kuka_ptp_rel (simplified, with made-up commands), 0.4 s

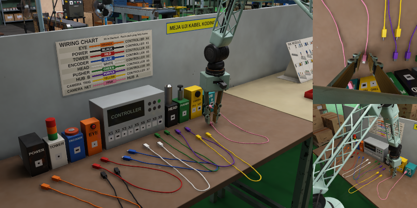R joints 95 48 112 -4 17 21, -34 -732 891, -2 -5 -100, 93 -37 0, 27. Torso joints 230. Base. Camera 1041 233 1540, -56 -74 -37, -79 61 -2

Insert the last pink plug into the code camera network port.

PTP_REL {A1 0.01, A2 0.88, A3 -0.21, A4 -0.17, A5 -0.61, A6 0.41}
